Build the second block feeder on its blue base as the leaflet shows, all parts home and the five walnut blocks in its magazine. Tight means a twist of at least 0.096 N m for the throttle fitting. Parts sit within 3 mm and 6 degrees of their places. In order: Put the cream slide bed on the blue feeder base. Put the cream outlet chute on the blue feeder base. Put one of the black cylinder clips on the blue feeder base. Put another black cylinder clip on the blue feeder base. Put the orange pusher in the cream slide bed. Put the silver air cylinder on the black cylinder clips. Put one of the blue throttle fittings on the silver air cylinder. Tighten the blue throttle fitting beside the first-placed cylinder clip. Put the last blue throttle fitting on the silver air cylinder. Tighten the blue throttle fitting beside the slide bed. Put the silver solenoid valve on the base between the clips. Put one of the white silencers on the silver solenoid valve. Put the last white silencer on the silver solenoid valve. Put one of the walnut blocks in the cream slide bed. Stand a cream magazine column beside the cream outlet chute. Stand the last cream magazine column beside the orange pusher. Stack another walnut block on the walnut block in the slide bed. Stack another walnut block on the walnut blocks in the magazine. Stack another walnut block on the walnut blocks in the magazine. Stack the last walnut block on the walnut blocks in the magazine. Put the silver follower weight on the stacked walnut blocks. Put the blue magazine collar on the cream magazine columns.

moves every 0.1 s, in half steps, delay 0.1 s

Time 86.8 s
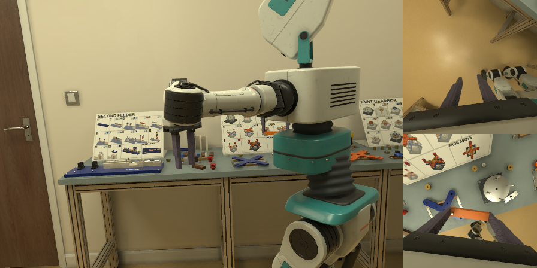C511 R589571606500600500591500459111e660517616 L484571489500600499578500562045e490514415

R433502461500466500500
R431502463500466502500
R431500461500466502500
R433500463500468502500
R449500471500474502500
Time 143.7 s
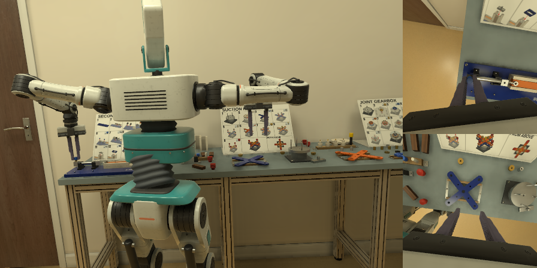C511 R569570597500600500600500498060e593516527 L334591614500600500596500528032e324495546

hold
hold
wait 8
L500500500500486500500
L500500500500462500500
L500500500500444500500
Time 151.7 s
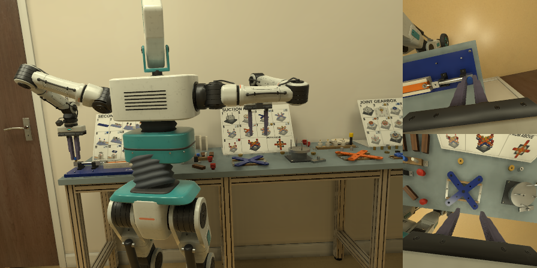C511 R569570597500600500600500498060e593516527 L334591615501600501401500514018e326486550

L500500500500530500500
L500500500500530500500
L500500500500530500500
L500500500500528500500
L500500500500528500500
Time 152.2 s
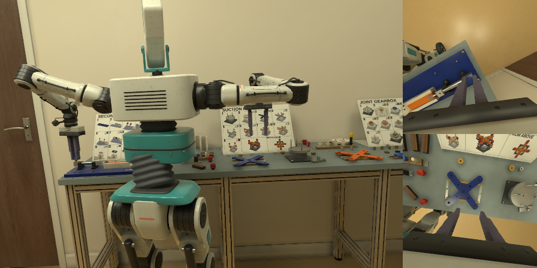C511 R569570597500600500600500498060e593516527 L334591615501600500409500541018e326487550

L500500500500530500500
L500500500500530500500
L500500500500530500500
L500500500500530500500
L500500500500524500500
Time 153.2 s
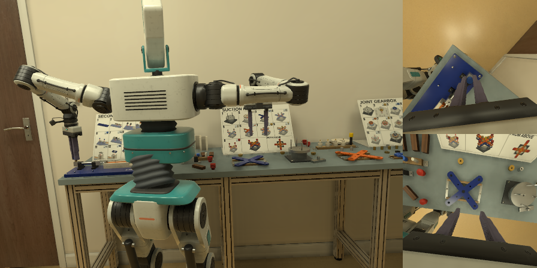C511 R569570597500600500600500498060e593516527 L334591615501600500432500573018e326487550

L500500500500566500500
L500500500500572500500
L500500500500572500500
L500500500500572500500
L500500500500572500500
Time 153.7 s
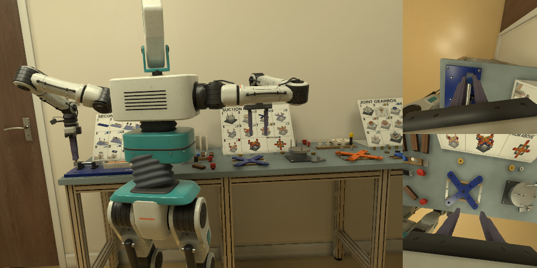C511 R569570597500600500600500498060e593516527 L334591615501600500491500600018e326488549

L500500500500574500500
L500500500500574500500
L500500500500572500500
L500500500500572500500
L500500500500572500500
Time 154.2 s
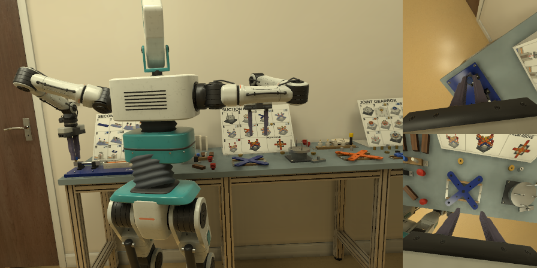C511 R569570597500600500600500498060e593516527 L334591614500600499558500582018e325489549

L500500500500572500500
L500500500500572500500
L500500500500572500500
L500500500502556500500
L500500500502526500500
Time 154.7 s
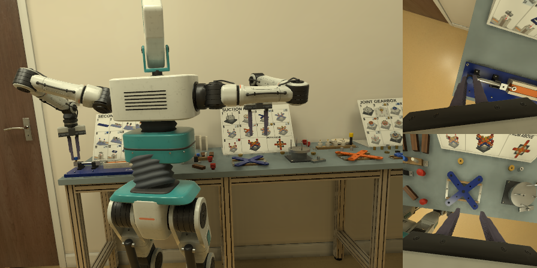C511 R569570597500600500600500498060e593516527 L334591614500600500595500530018e325490548

L500500500500506500500
hold
hold
L500500500500500500514
L500500500500500500511
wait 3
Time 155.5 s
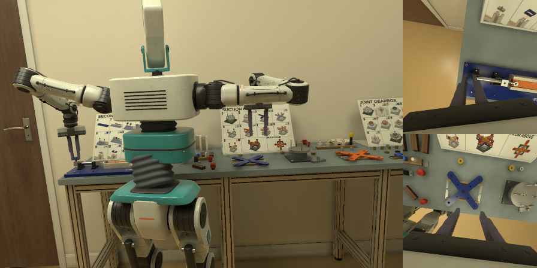C511 R569570597500600500600500498060e593516527 L334591614500600500596500528031e325490548

hold
hold
hold
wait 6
L500500500500486500500
L500500500500462500500
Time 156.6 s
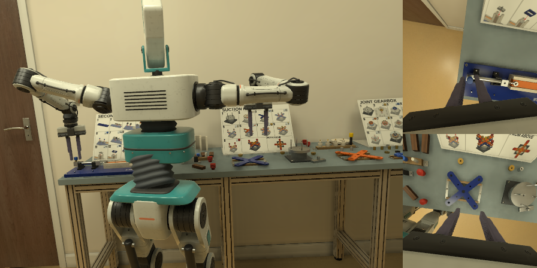C511 R569570597500600500600500498060e593516527 L334591614500600500596500529029e325490548

L500500500500444500500
L500500498500440500500
L500500498500440500500
L500500500500440500500
L500500500500440500500
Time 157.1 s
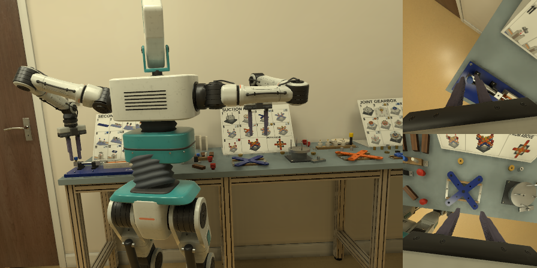C511 R569570597500600500600500498060e593516527 L334591614500600500568500574029e326488549

L500500500500440500500
L500500500500440498500
L500500500500440498500
L500500500500440500500
L500500502500440500500
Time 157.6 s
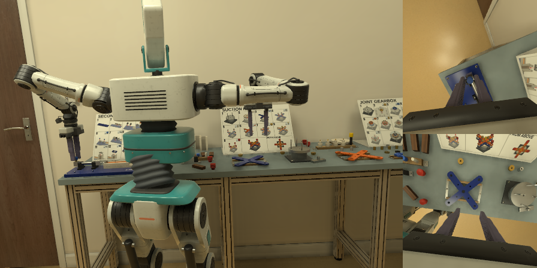C511 R569570597500600500600500498060e593516527 L334591614501600500516500599029e326486550

L500500500500440500500
L500500500500440500500
L500500500500440500500
L500500500500440500500
L500500500500440500500
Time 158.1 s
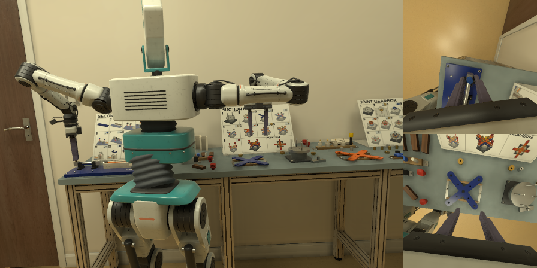C511 R569570597500600500600500498060e593516527 L334591615501600500459500591029e327484552

L500500500500440500500
L500500500500440500500
L502500500500440500500
L502500500500440500500
L500500500500440500500
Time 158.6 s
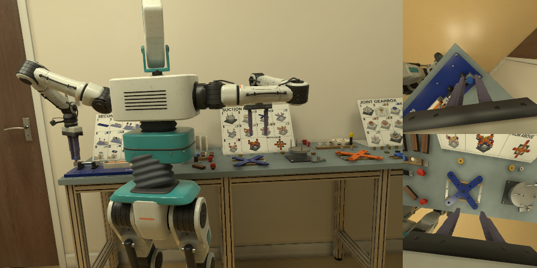C511 R569570597500600500600500498060e593516527 L334591615501600500416501554029e328481553

L498500500500440500500
L498500500502440500500
L500500500500440500500
L500500500500440500500
L500500500500440500500
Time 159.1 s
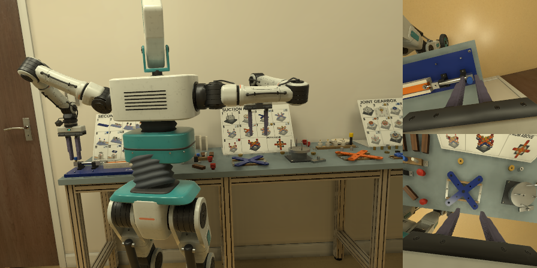C511 R569570597500600500600500498060e593516527 L334591615501600501400501499029e329479555

L500498500500454500500
L500500500500478500500
hold
hold
hold
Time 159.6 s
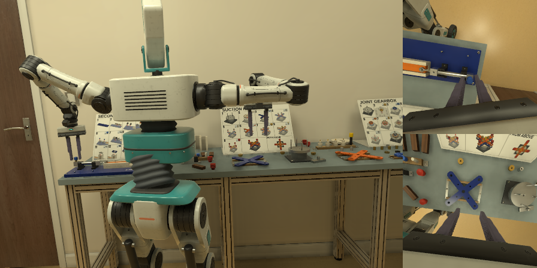C511 R569570597500600500600500498060e593516527 L334591615500600501404501472029e330477556

hold
hold
hold
L502500500500500500495
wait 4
L498500500500500500495
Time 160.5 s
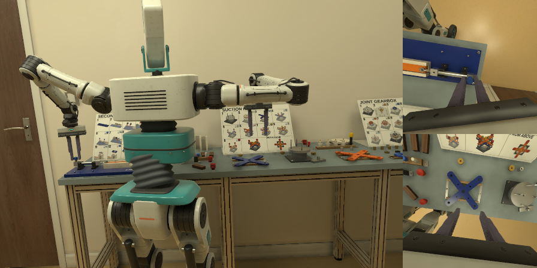C511 R569570597500600500600500498060e593516527 L334591615500600501404501472024e330477556

hold
L500500500500500500495
hold
L500500500500500500495
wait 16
L500500500500518500500
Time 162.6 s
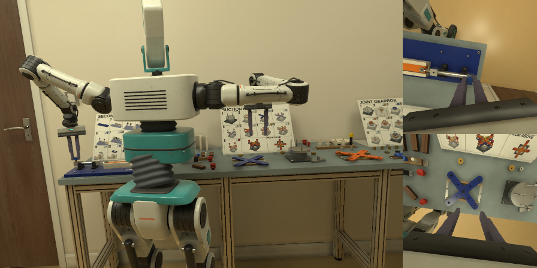C511 R569570597500600500600500498060e593516527 L334591615500600501404501472018e330477556

L500500500500550500500
L500500500500572500500
L500500500500576500500
L500500500500576500500
L500500500500578500500
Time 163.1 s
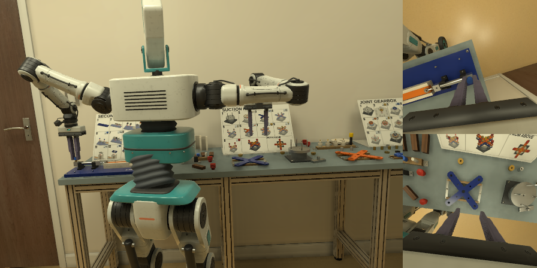C511 R569570597500600500600500498060e593516527 L334591615501600501406500533018e329480554

L500500500500578500500
L500500500500578500500
L500500500500578500500
L500500500500578500500
L500500500500578500500
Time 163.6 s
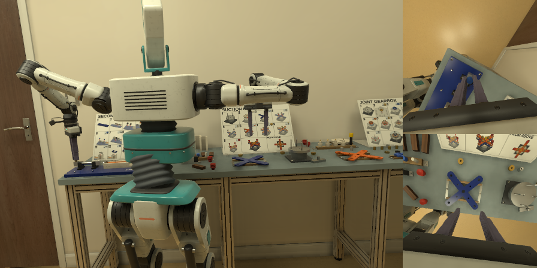C511 R569570597500600500600500498060e593516527 L334591615501600500454500589018e328482553

L500500500500578500500
L500500500500578500500
L500500500502578500500
L500500500502578500500
L500500500500576500500
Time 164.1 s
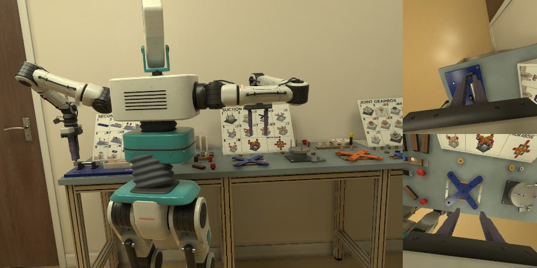C511 R569570597500600500600500498060e593516527 L334591615501600500527500596018e327484551

L500500500500576500500
L500500500500578502500
L500500500500578502500
L500500500500578500500
L500500500500578500500
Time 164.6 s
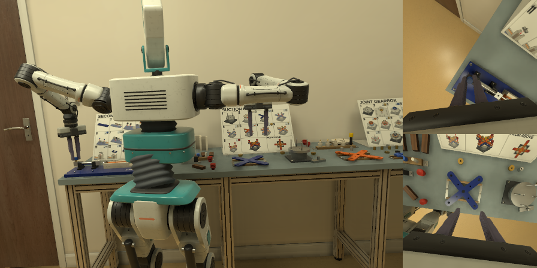C511 R569570597500600500600500498060e593516527 L334591614500600499585500553018e326486551

L500500500500560500500
L500500500500528500500
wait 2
L500500500500500500515
L500500500500500500511
hold
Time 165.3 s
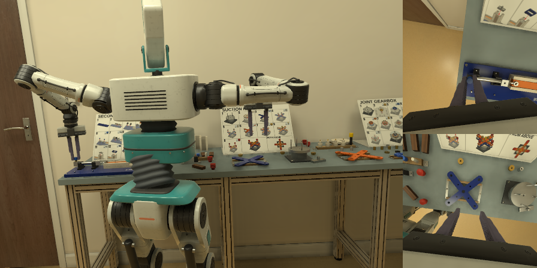C511 R569570597500600500600500498060e593516527 L334591614500600499596500528018e326486550

hold
hold
hold
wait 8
L500500500500486500500
L500500500500462500500
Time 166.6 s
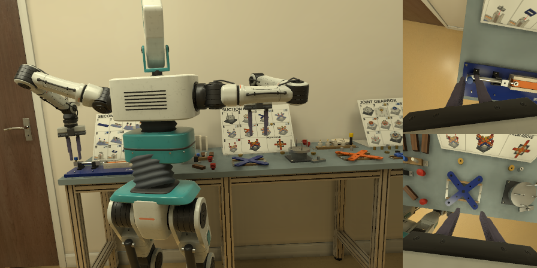C511 R569570597500600500600500498060e593516527 L334591614500600499595500532029e326486550

L500500500500446500500
L500500500500440500500
L500500500500438500500
L500500500500440500500
L500500500500440500500
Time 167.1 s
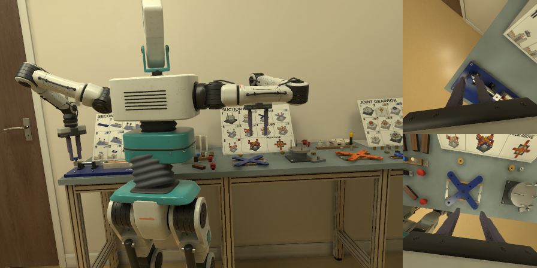C511 R569570597500600500600500498060e593516527 L334591614500600499563500577029e327484552

L500500500500440500500
L500500500500440500500
L500500500500440500500
L500500500500440498500
L500500500500440498500
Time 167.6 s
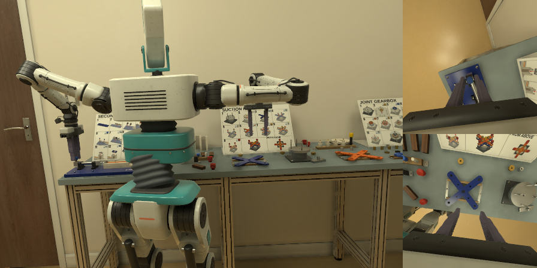C511 R569570597500600500600500498060e593516527 L334591615501600499510500599029e328482553

L500500500500440500500
L500500500500440500500
L502500500500440500500
L500500500502440500500
L500500500500440500500
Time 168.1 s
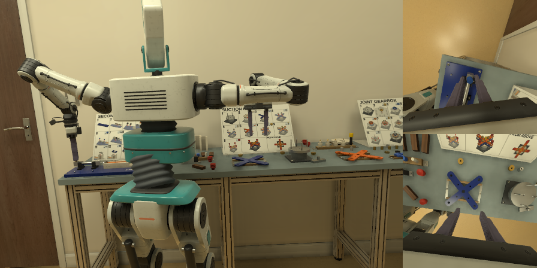C511 R569570597500600500600500498060e593516527 L334591615501600501454500589029e329479554

L500500500500440500500
L500500500500440500500
L500500500500440500500
L500500500500440500500
L500500500500440500500
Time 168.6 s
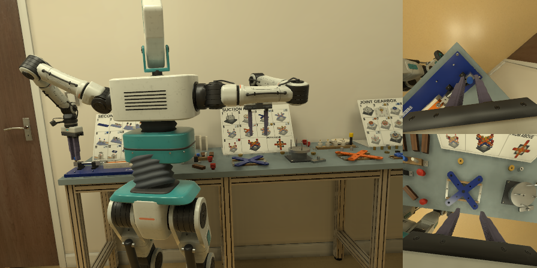C511 R569570597500600500600500498060e593516527 L334591615501600501413500549029e330477557

L500500500500440500500
L500500500500440500500
L500500500500440500500
L498500500500440500500
L500500500500440500500
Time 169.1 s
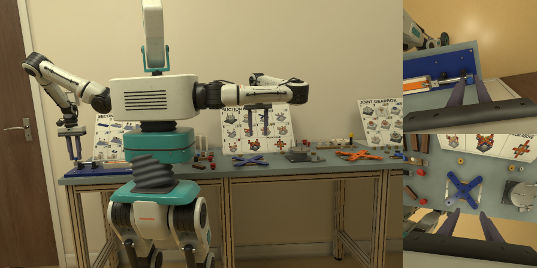C511 R569570597500600500600500498060e593516527 L334591615500600501400501493029e332473559

L500500500500454500500
L500500500500478500500
hold
hold
hold
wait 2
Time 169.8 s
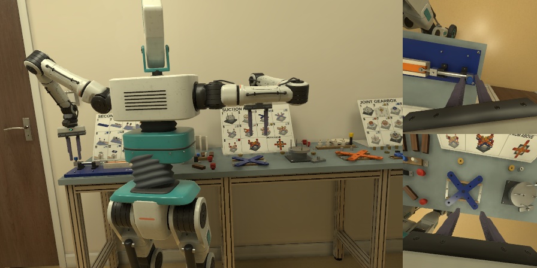C511 R569570597500600500600500498060e593516527 L333591615500600501404500472029e333472561

hold
L500500500500500500495
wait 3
L500500500500500500495
hold
L500500500500500500495
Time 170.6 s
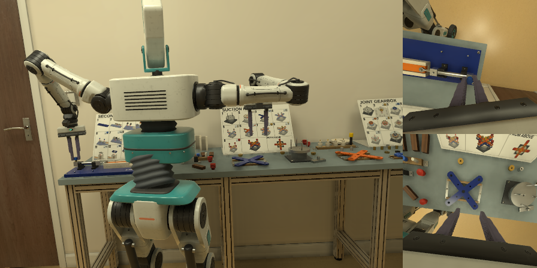C511 R569570597500600500600500498060e593516527 L334591615500600501404500472019e333472561

hold
L500500500500500500495
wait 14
L500500500500518500500
L500500500500550500500
L500500500500572500500
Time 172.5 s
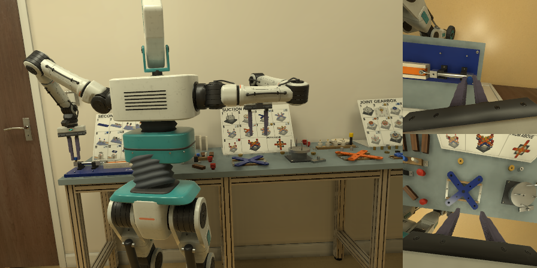C511 R569570597500600500600500498060e593516527 L334591615500600501401500489018e333473560

L500500500500578500500
L500500500500578500500
L500500500500578500500
L500500500500578500500
L500500500500576500500
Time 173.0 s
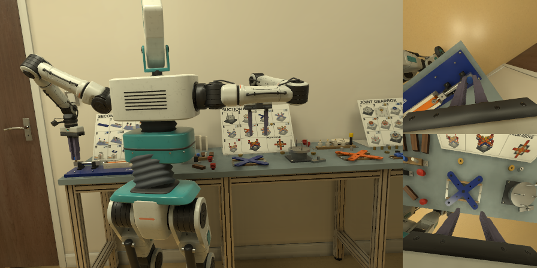C511 R569570597500600500600500498060e593516527 L334591615501600500420500560018e330477557

L500500500500576500500
L500500500500578500500
L500500500500578500500
L500500500500578500500
L500500500500578500500
